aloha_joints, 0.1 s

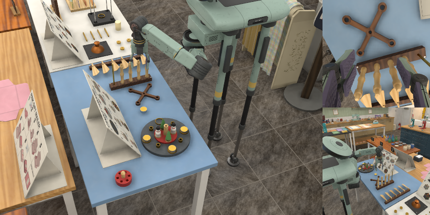R joints -72 110 57 116 55 108 51, 568 45 201, 0 -1 -100, 96 -29 0, 65. Torso joints 616. Base. Camera 1093 1553 1430, -29 -66 -70, -93 38 2
[-1.264, 1.918, 0.988, 2.030, 0.968, 1.883, 0.895, 0.54, 0.616, 0.000, 0.000, 0.000]

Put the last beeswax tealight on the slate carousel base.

[-1.350, 1.925, 1.043, 1.994, 1.012, 1.866, 0.989, 0.54, 0.617, 0.000, 0.000, 0.000]
